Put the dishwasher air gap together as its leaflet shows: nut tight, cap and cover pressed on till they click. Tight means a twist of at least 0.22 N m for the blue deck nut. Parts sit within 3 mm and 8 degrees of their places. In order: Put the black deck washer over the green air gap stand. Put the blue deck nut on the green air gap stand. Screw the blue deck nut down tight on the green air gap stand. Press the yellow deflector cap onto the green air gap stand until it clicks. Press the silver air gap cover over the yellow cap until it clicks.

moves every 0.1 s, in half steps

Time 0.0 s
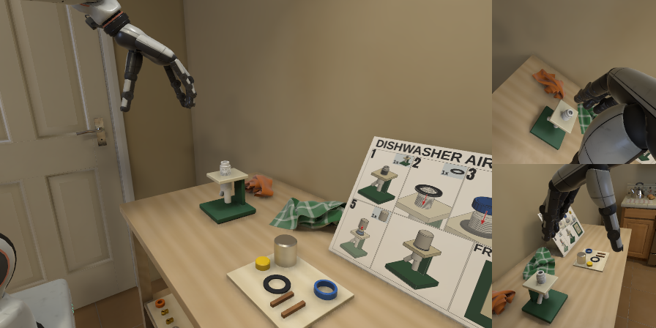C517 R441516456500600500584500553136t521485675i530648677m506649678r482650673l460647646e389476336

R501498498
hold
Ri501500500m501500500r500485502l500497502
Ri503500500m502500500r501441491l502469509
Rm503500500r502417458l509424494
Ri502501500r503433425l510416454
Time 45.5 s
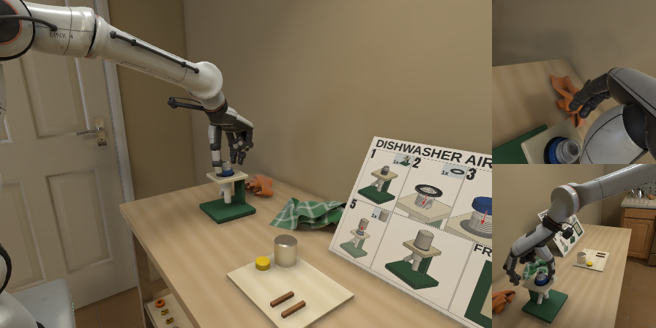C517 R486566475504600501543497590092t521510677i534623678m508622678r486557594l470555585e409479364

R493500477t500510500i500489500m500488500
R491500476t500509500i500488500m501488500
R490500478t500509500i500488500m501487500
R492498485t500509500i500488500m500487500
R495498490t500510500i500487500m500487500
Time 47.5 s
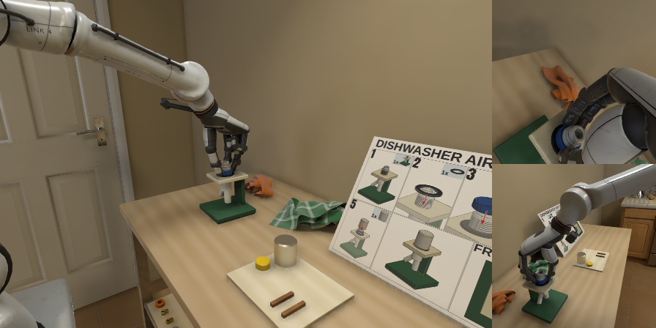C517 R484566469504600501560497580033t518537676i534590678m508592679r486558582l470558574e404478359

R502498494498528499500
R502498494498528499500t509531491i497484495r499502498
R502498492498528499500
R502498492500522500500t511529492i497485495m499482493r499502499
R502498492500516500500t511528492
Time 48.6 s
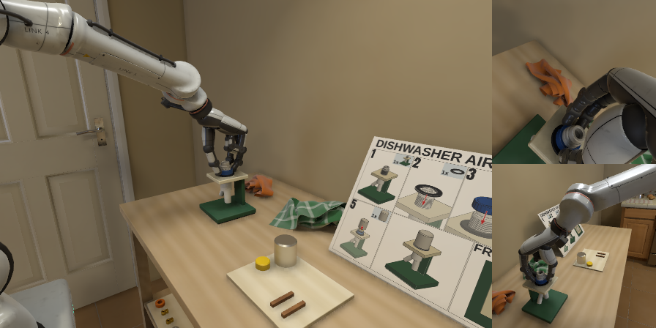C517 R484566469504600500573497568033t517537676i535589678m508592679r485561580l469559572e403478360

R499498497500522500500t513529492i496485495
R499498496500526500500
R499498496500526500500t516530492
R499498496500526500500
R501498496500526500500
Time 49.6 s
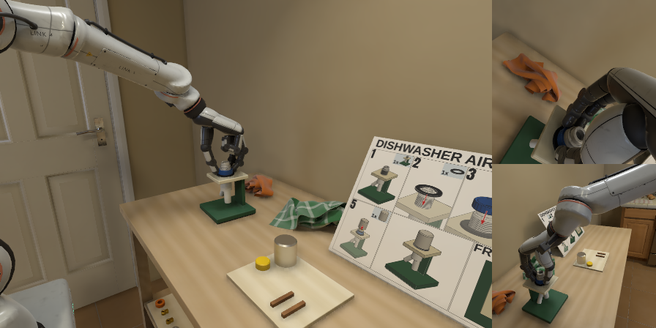C517 R484566470505600499588496548032t524537677i534587678m510593679r485561580l469559572e403478363

hold
hold
hold
R499498497500500500500
Rt505528491m499481492
hold
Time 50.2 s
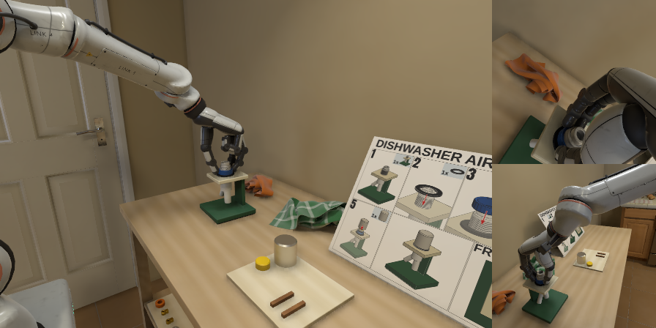C517 R484566470505600499587496550032t524537676i534587678m509593679r485561580l469559572e403478363

hold
Rt504526493i498489497m499482493
R500498494t502513497i499495498m499491497
R501498490501504503500t501500500i500501500m500500501
Rt500499500m500501500
Rt500498500i499501500m500501500
Rt500498500i499501500m500501499
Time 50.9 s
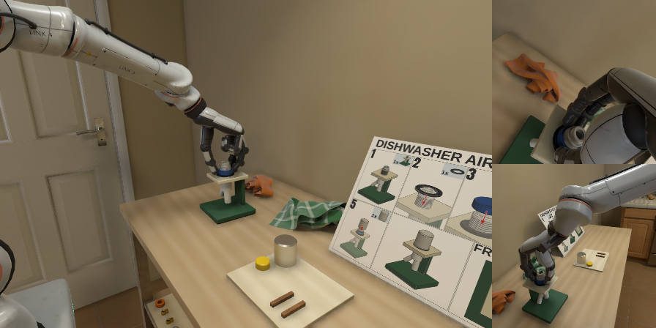C517 R484566470504600500587497549037t524535677i534591678m509596680r485561580l469559572e403478362

R502494494t500497500i500502500m500502500
R502474494t499495500i500509500m500507499r500497504l500500504
R501452492500498500500t499498500i499511499m500505499r500497509l500499505
R505434478500490500500t498500500i499507500m500502499l501497508
R510430461499480502500i500501500l501498505
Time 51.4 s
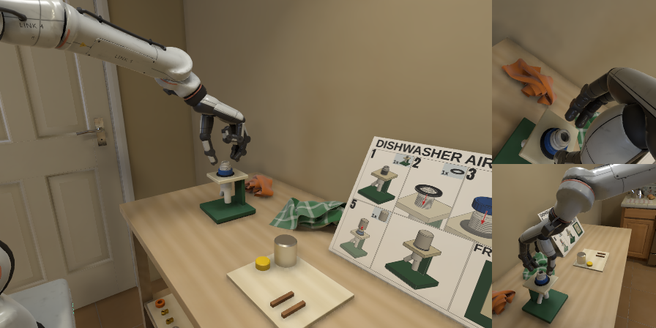C517 R485556466504600499585497553048t522532677i533601678m509601678r486557588l469557580e401477359

R519442441499470502500r500500503
R523464428499466502500r500500503l500500502
R525490422499466502500m500499500r500500503l500500502
R524510419499466502500r500500503l501500502
R522522419499466502500
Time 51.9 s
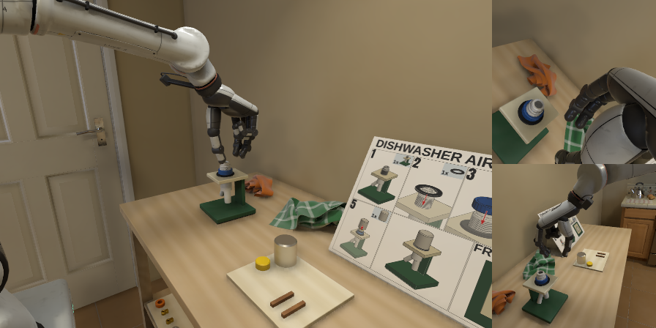C517 R491551447503600500563498577047t521532677i534600678m509600678r486557593l469556583e396476349

R523526415499468502500l501499501
R525530414499468502500r500500501l500499501
R527530414499466502500
R528530412499464502500
R525530414497466503500
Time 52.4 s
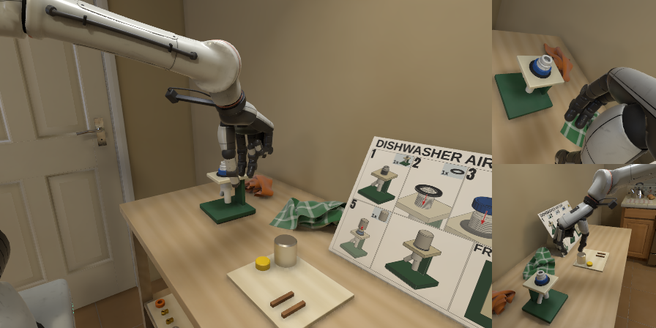C517 R497559424502600501535498593047t521532677i534600678m509600678r486557594l469556584e397476346

R524532411497464503500
R524532411497464503500
R523532415497464503500
R525532416497464503500
R523536421497466503500
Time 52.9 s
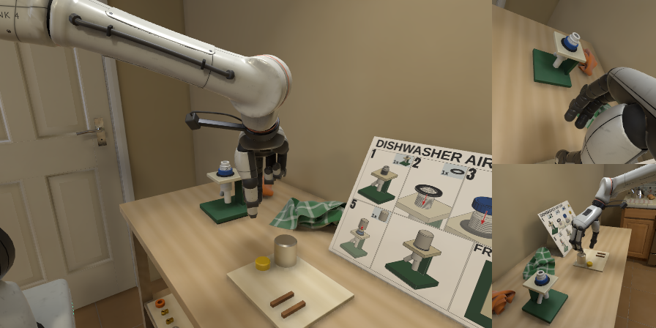C517 R504567401502600502502498600047t521532677i534600678m509600678r486557594l469556584e408477347

R521542429494466505500
R515548446494474505500
R508552473495486503500
R501540492496492501500
R498518499
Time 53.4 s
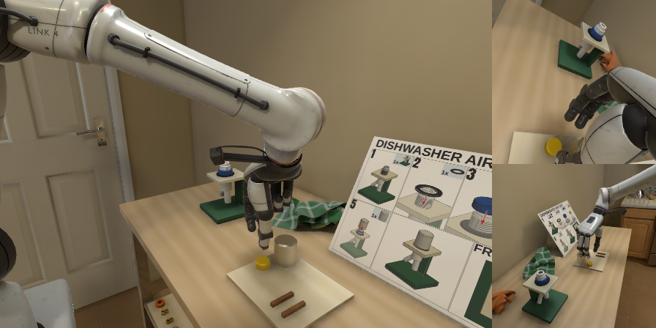C517 R507579392500600500485500599047t521532677i534600678m509600678r486557594l469556584e420480347

hold
hold
R502522501
R506546502
R504562501
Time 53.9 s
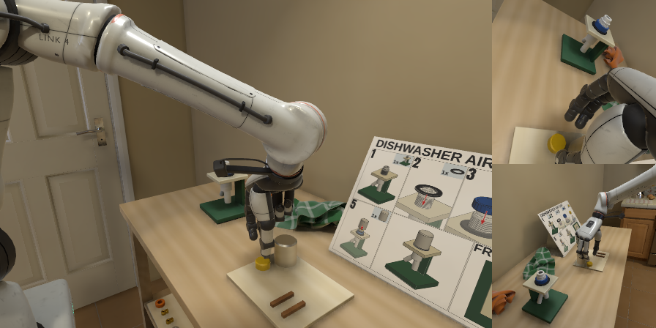C517 R508586393500600499485501599047t521532677i534600678m509600678r486557594l469556584e423481348

R502560501
R500548500
R500532500
R498516499
hold
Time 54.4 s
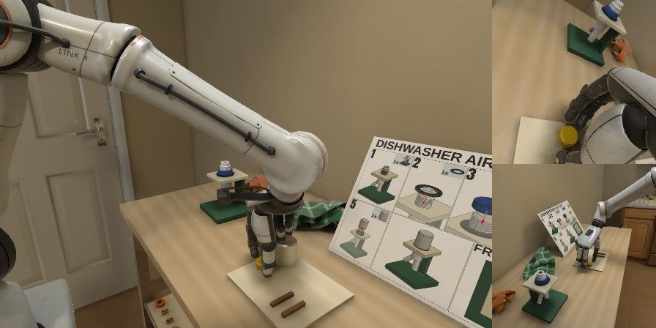C517 R508596393500600499485501599047t521532677i534600678m509600678r486557594l469556584e428484349

hold
hold
hold
R498500499500498500500t500505500i500495500m500494500
R498500499500496500500t500511500i500489500m500488500
Rt500512500i500488500m500487500
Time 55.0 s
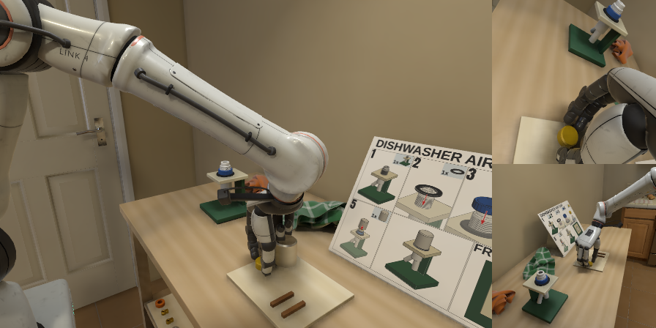C517 R508596393500600499483501599031t521540677i534592678m509591678r486557594l469556584e428484349

Rt500511500i500490500m500494500
Rt500499500i499500500
Rt501511496i499495498m499494497r500500498l501500499
R498500499t502524492i498490496m499488494r500500496l501501496
R497496501t503532489i498485495m499485493r500500496
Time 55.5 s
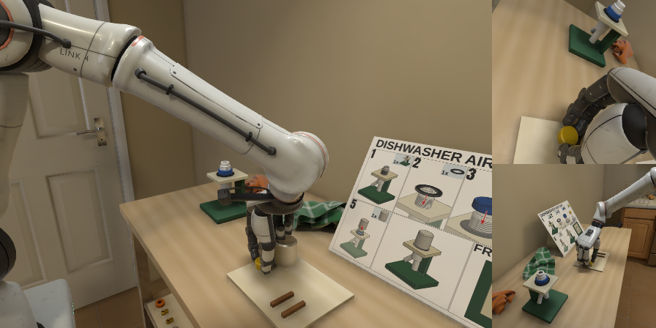C517 R508596393500600499483501599024t522543676i534589678m509588678r486557591l470556581e428484349

R497478503500502500500t503531489m499485493r500500496l501501496
R496458507500506500500t503532489i497484495m499484494r500500496l501501497
R491436520500508500500t503531489r500501496l501501497
R486424538500508500500r500501496l500501497
R484422556500510500500
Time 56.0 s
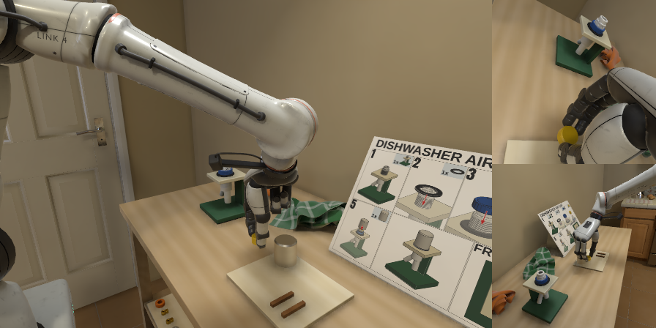C517 R506581399500600499490501599023t522544676i534589678m508587678r486558585l470558576e421481349

R483426568500512500500r500501496l500501497
R478432575500514500500
R473434578502514501500t502531489r500501497l500501497
R470438583503512499500r499502498
R466446588503512499500
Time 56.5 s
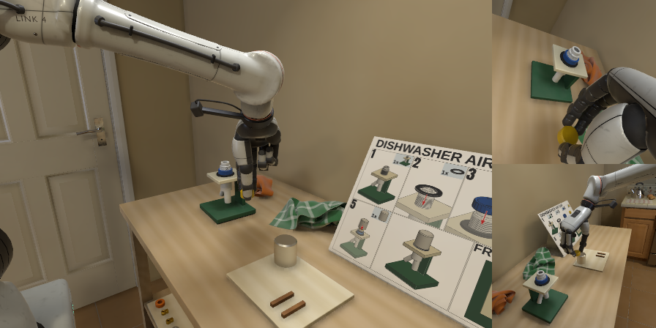C517 R500563421500600499502501600023t522544676i534589678m508587678r486560580l469559573e411478351

R465454592503512499500
R465458596503512499500r500502499
R467462597503512499500
R468464595503512499500
R465464596503514499500
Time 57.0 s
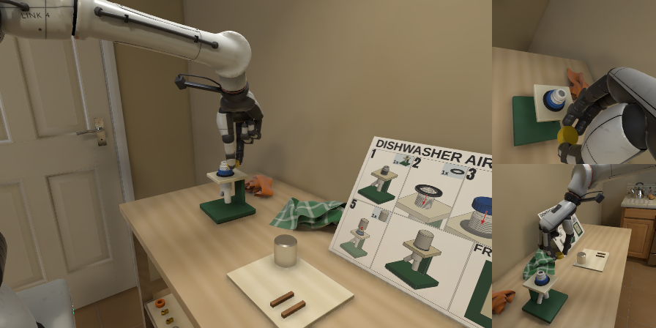C517 R490553448499600498514502599023t522544676i534589678m508587678r486561580l469559572e407478355

R465466596503514499500
R465472596503512499500
R471484585504512499500
R482512555504508499500
R495534522503504499500
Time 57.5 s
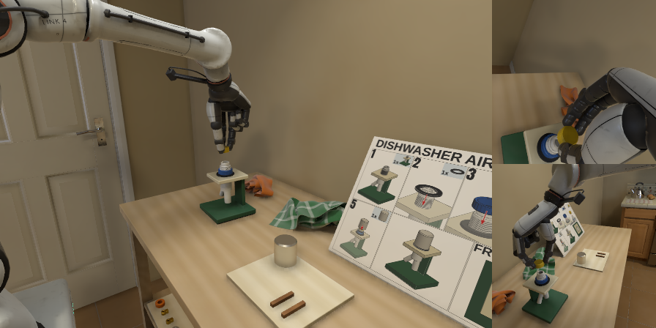C517 R483550469499600498524502597023t522544676i534589678m508587678r486562580l469559572e409479361

R501530503
hold
hold
hold
hold
R502502494
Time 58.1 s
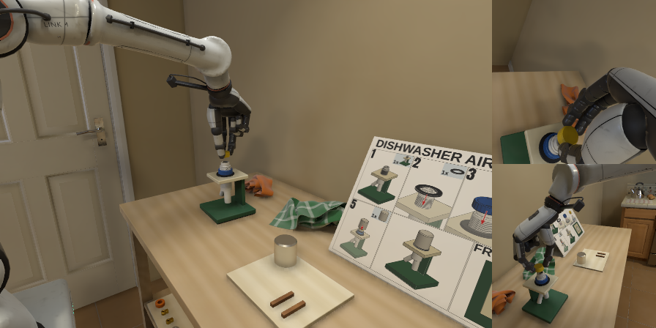C517 R484553469500600499525501597023t522544676i534589678m508587678r486562580l469559572e409479362

R503504490
R502506492
R499506496
R499508497
R499506497
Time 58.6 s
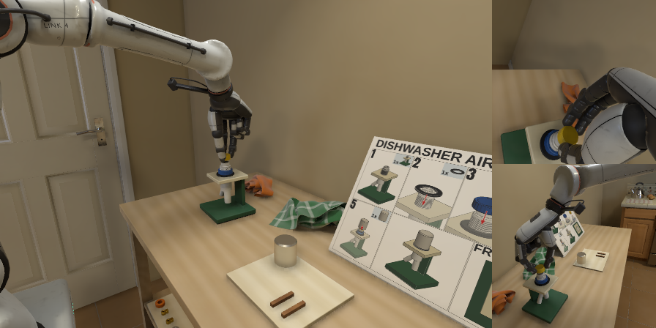C517 R484555468500600499525501597023t522544676i534589678m508587678r486562580l469559572e409479362

R499506497500508500500
R499506497500522500500
R499506497501530498500
R499506496501530498500
R499504497502528501500
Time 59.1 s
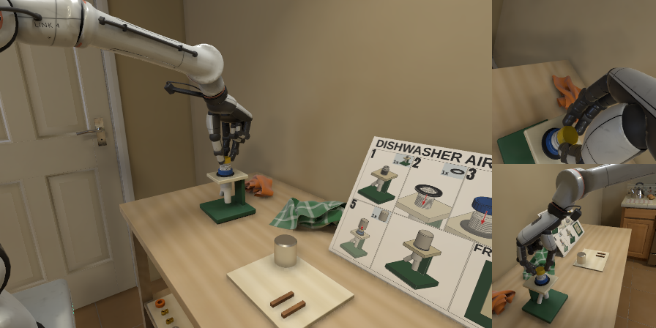C517 R484557468500600500543501590023t522544676i534589678m508587678r486562580l469559572e406478360

R499506497500530500500
R499504497500530500500
R499502497500528500500
R501502496500520500500
R499506497
